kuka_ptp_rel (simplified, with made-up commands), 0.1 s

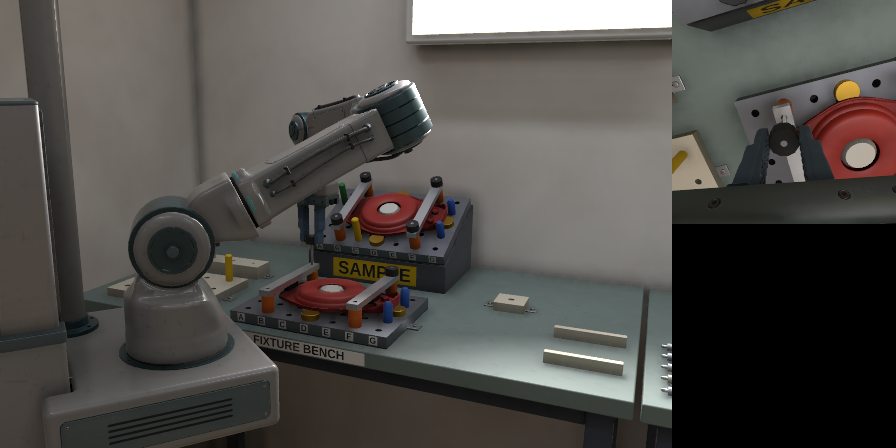R joints 12 64 88 108 -66 80 -115, 420 315 129, 1 0 -100, 48 -88 0, 27. Torso joints 499. Base. Camera -140 -925 455, 44 87 -22, 90 -45 0

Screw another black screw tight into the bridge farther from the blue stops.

GRIP(0.1)
